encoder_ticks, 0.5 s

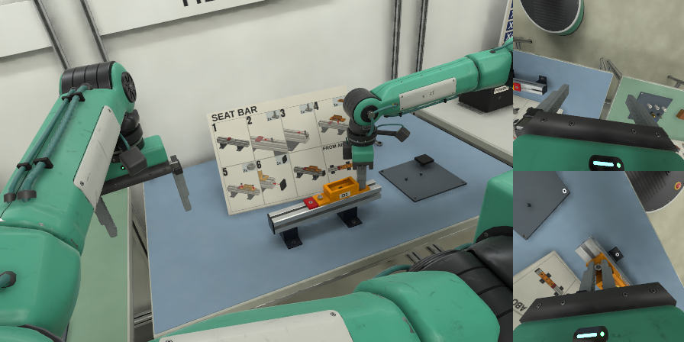R joints 97 14 -97 92 -84 84 -160, 563 33 961, 1 0 -100, -85 53 -1, 12. L joints 10 111 7 105 115 -101 17, 419 534 1178, 0 0 -100, 0 100 0, 110. Torso joints 604. Base. Camera -79 482 1520, 81 -23 -54, -36 -92 -15
3148,2204,941,3098,1089,3001,224,12,2162,3313,2131,3248,3360,904,2245,110,604,0,0,2048

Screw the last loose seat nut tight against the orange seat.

3155,2206,932,3101,1096,2990,570,0,2164,3312,2130,3249,3359,904,2246,110,605,0,0,2048
